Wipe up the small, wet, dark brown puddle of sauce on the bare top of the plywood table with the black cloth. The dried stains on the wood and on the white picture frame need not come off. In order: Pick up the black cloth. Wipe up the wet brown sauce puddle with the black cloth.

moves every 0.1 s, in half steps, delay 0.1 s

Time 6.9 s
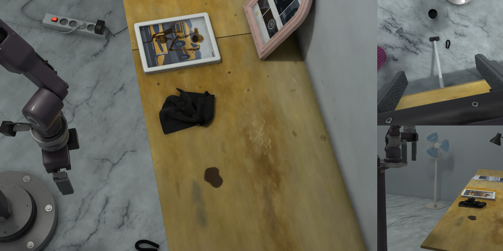C564 R442791368500600500480500598110e402691402

hold
R510506514
R527516536501500496500
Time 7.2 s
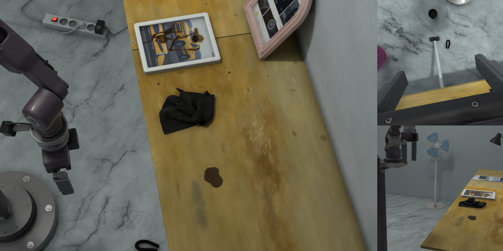C564 R442791368500600500480500598110e402691402

R541526559500502494500
R553534573502502491500
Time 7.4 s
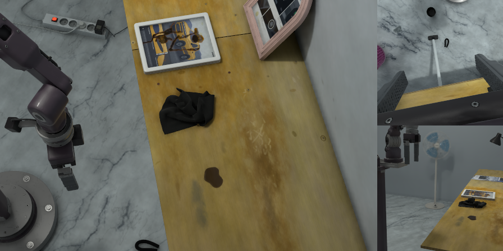C564 R445793372502600500480500598110e403691403

R560538583503502489500
R561542587503502487500
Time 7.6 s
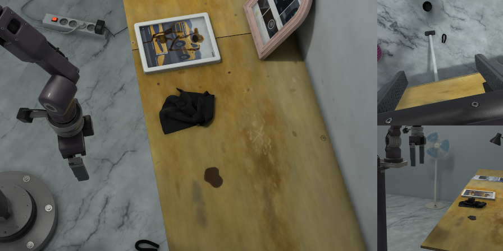C564 R450797379504600500481500598110e405692405

R562544589503502487500
R563544586504502484500
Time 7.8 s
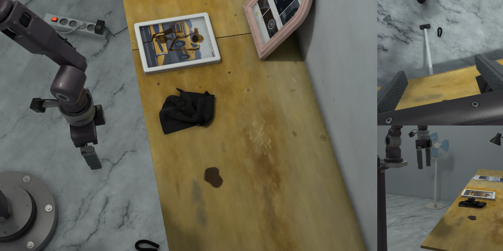C564 R455800386507600501482501598110e409693408

R563546586504502484500
R563546586504504484500
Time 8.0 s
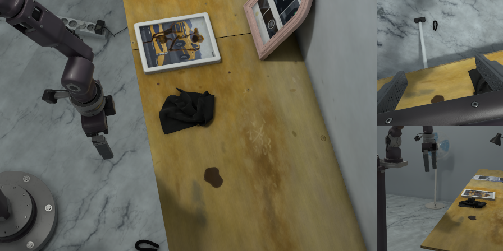C564 R462805396513599502483501598110e412694411

R563548584504504484500
R563548584504502484500
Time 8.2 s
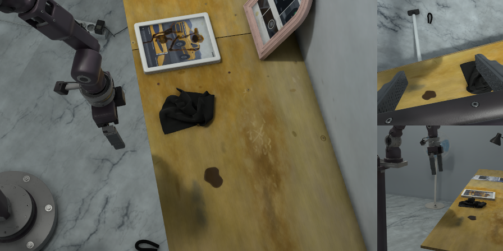C564 R468810404517598502484501599110e417697415

R563550584502502485500
R561552585503502487500
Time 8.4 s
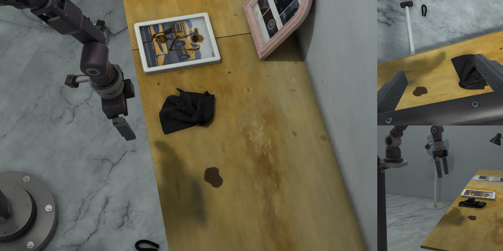C564 R474815412522598503485500599110e422700419

R560552581503502489500
R557550578504502491500
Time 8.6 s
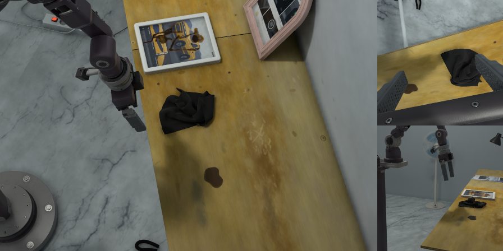C564 R480820421525597503486501599110e426704425

R550546569502500493500
R541540559501500496500
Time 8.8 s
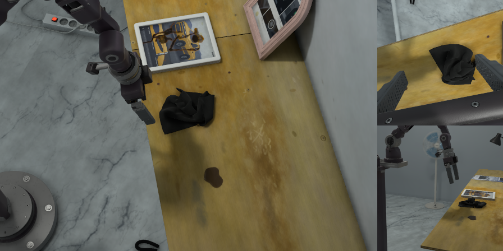C564 R485825428528596504486500599110e431709431

R530528540
R515514519
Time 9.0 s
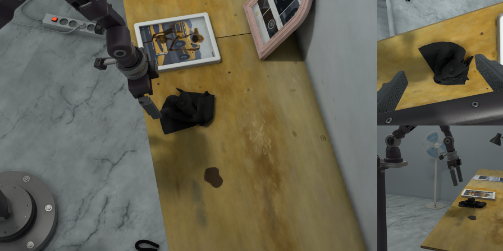C564 R489829433528596504486500599110e434713436

hold
hold
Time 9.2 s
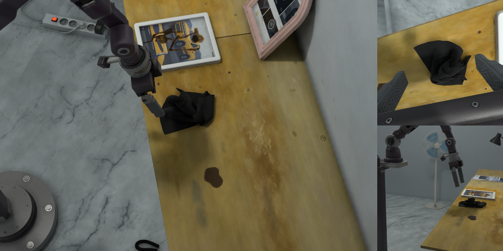C564 R490830435529596504486500599110e435715438

R504502501
R524514504
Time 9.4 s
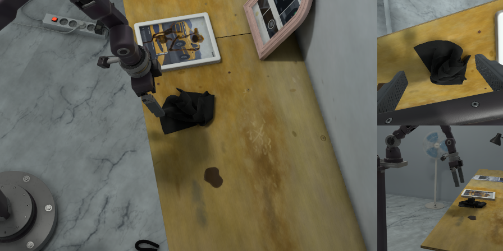C564 R490830435529596504486500599110e435715438

R545530506
R562546508
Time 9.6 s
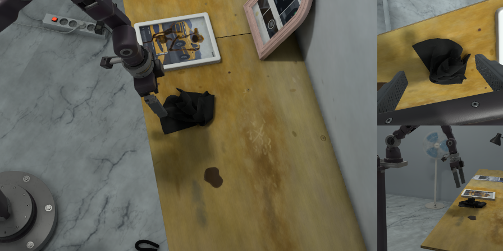C564 R493831435529596504486500599110e436717438

R569558508501500498500
R567568509
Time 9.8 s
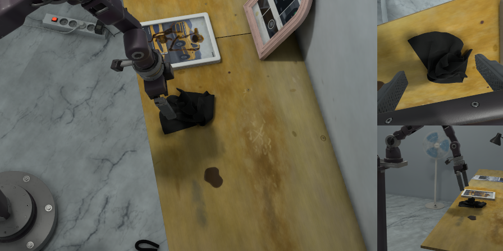C564 R499836436529596504486500599110e440722438

R560572508
R550570507
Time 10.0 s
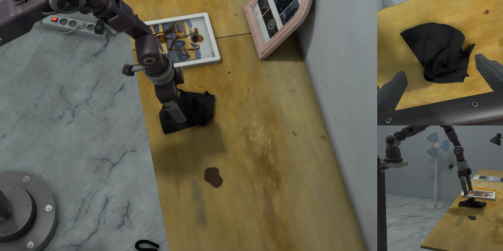C564 R506843437529596504486500599110e445730438

R536562505
R521552502
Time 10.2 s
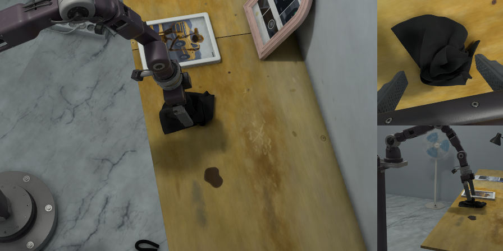C564 R510850437529596504486500599110e448738438

R513540503
R507522502
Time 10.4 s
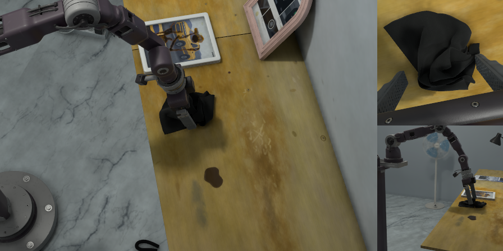C564 R512854438529595504486500599110e450744438

hold
hold
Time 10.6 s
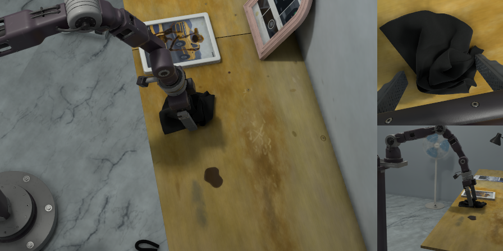C564 R513856438530595504486500599110e451747438

R500500500500500500460
R500500500500500500460
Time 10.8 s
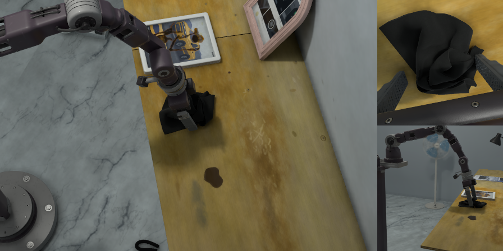C564 R513856438530595504486500599110e451747438

R500502500500500500460
R500502500500500500460
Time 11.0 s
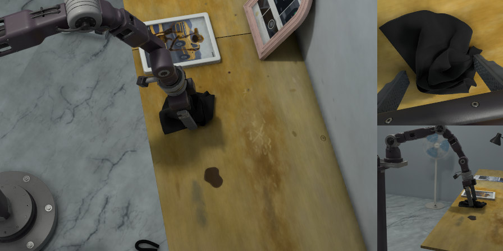C564 R513856438530595504486500599105e451747438

R500500500500500500460
R500500500500500500490
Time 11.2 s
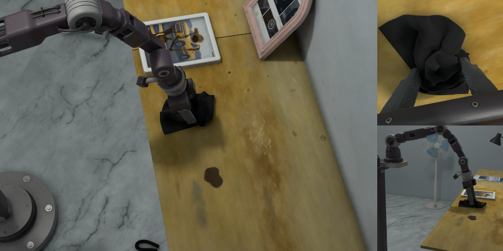C564 R513857438530595504486500599055e451747438

R499500498500500500490
R500500500500500500490
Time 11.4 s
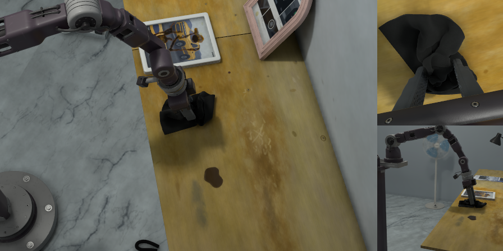C564 R513857438530595504486500599043e451747438

R500500500500500500490
R500500500500500500490
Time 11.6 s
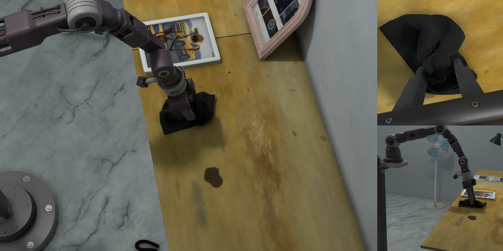C564 R513857438530595504486500599040e451747438

R500500500500500500490
R500500500500500500490
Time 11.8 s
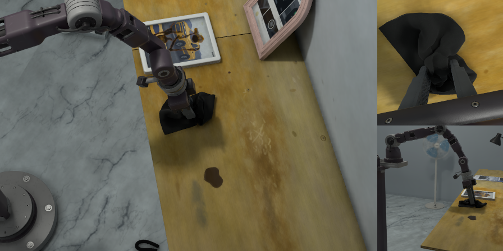C564 R513856438530595504486500599033e451747438

R500500500500500500490
R500500500500500500490
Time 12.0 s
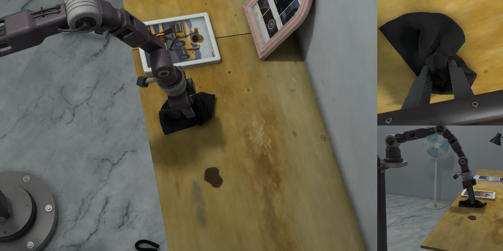C564 R513857438530595504486500599028e451747438

R500500500500500500490
R500500500500500500490
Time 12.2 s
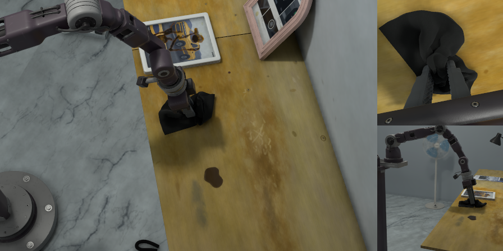C564 R513856438530595504486500599023e451747438

R500500500500500500490
R500500500500500500490
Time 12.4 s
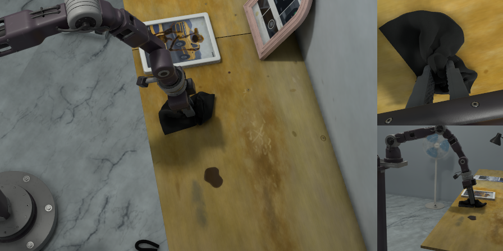C564 R513856438530595504486500599015e451747438

R500500500500500500492
R500500500500500500492
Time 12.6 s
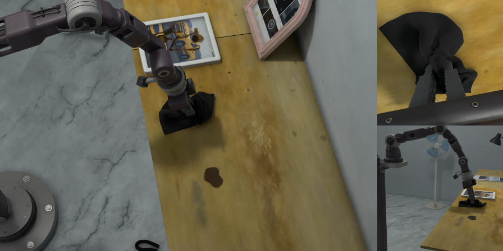C564 R513856438530595504486500599012e451747438

R500500500500500500494
R500500500500500500494
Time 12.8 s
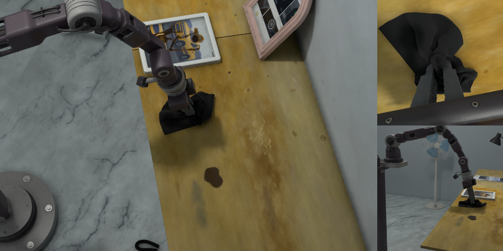C564 R513856438530595504486500599012e451747438

R500500500500500500494
hold
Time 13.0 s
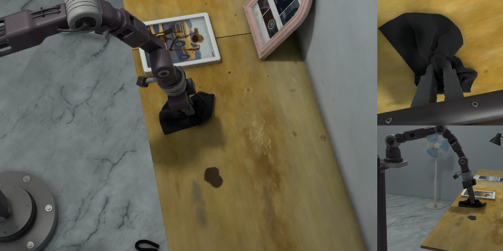C564 R513856438530595505486500599012e451747438

hold
hold
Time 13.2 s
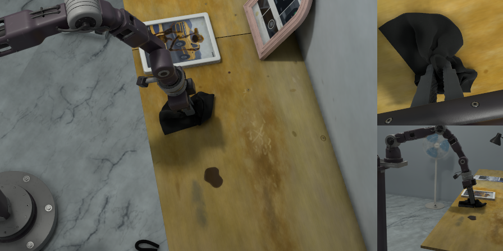C564 R513856438530595505486500599012e451747438

hold
R503472495
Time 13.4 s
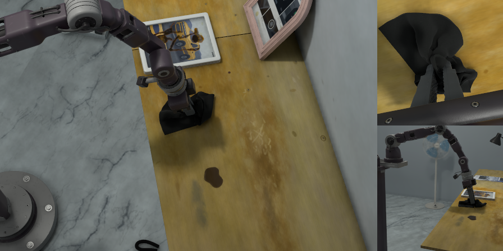C564 R513856438530595505486500599012e451747438

R504444491
R510420476499504498500
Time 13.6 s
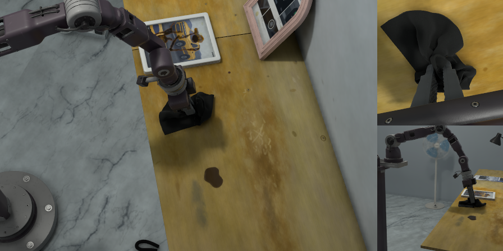C564 R513853437530595505486500599012e451746438

R516416460498510494500
R525420439500516492500
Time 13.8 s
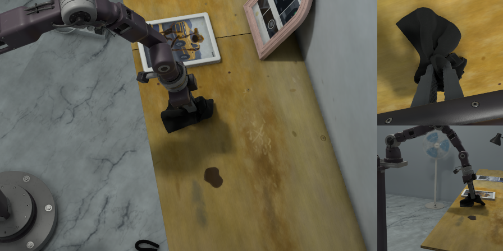C564 R514845435531595504488500599012e449740437

R531434423499520490500
R535450409499524488500
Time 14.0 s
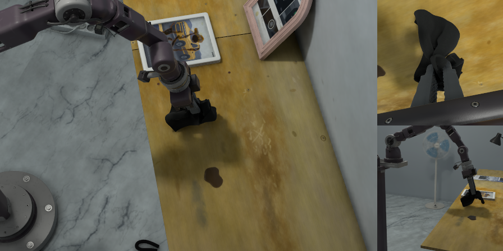C564 R516838429534594502494500600012e448734434

R539466402499524488500
R540486398499524488500
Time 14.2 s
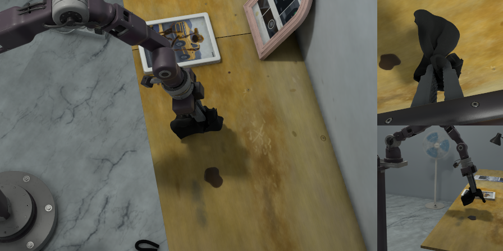C564 R520833419538593499502500600012e447732430

R540502398499522488500
R538518403499520488500
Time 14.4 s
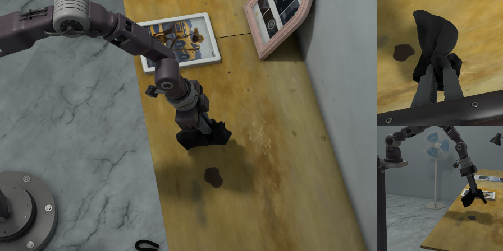C564 R524832410541591496509500600012e448733426

R532532414499516490500
R525546439
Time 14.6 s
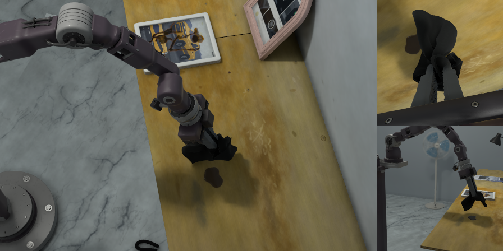C564 R527834400544590493515500599011e450736421

R515550463499504496500
R507536481
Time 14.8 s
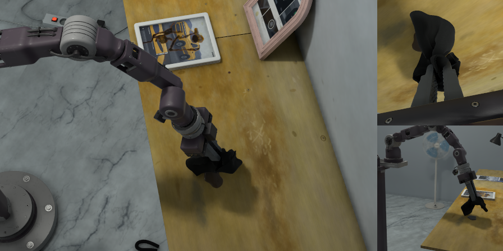C564 R530839395545589492518500598011e452741417

hold
hold
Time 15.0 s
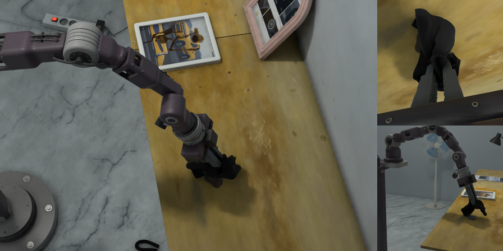C564 R530842393546589492518500598011e453745416

hold
hold
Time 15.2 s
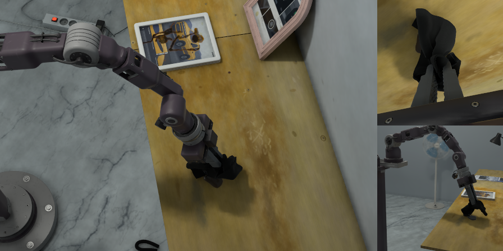C564 R530842393546589492518500598011e453745416

hold
hold
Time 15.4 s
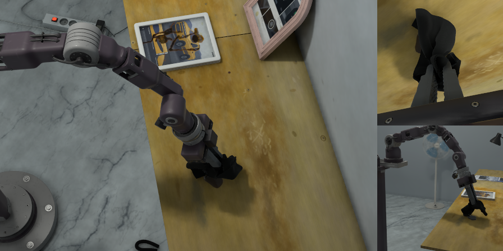C564 R530842393546589492518500598011e453745416

R500510500500502500500
R498534501
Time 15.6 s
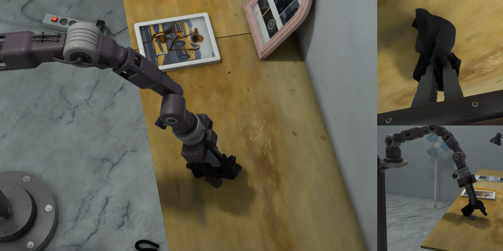C564 R530842393546589492518500598011e453745416

R499554502
R499562502500502500500
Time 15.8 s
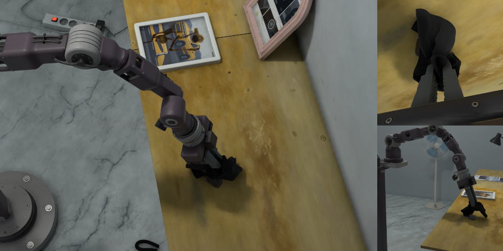C564 R530846393545589491518500598011e454747416

R500554500
R500542500
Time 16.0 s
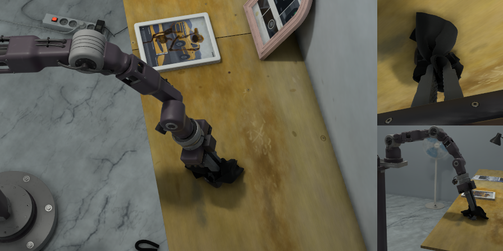C564 R530852394545589491519500598011e455752416

R502530499
R503518497
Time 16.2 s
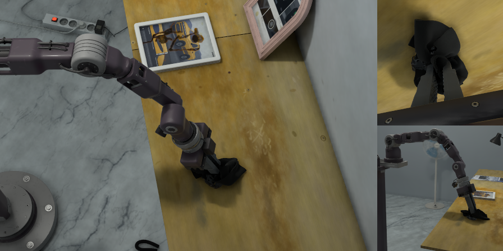C564 R530856394545589491519500598011e455756416

R505510495
R507506494
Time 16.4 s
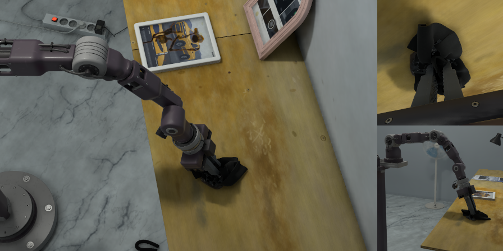C564 R530857393545589491519500598011e456758416

R503504495
R497502497
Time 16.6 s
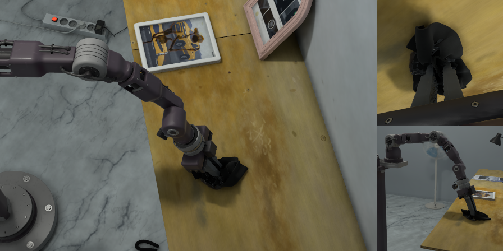C564 R531858393545589491519500598011e456759416

R487502497
R479504498
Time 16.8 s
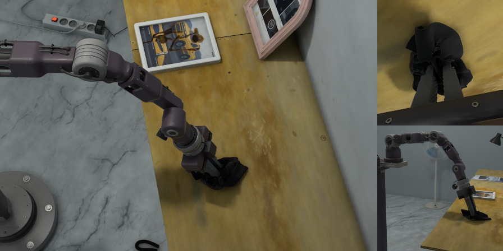C564 R531858393545589491519500598011e456758415

R477504498
R485504498
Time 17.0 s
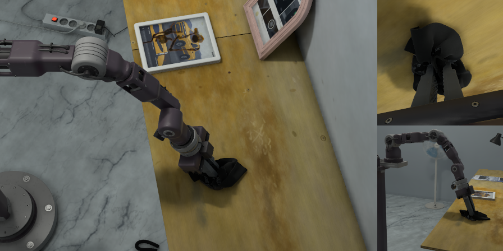C564 R529858392546588491519500598011e456757415

R497504497
R509504493
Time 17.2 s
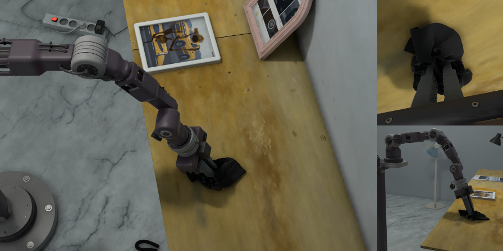C564 R528858392546588491519500598011e455756415

R516504489
R522504488
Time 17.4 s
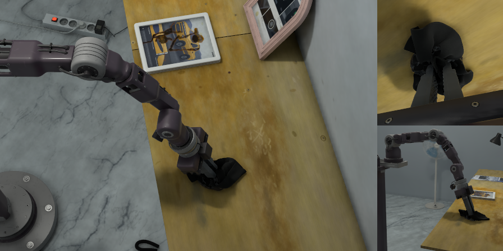C564 R529858391545589491519500598011e455756415

R520504490
R512504492
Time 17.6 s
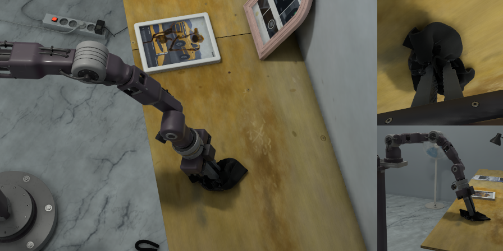C564 R531858390545589491519500598011e456758414

R500504494
R488504495
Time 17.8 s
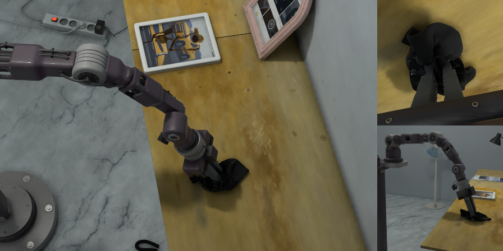C564 R531858390545589491519500598011e456760413

R478504496
R472506497
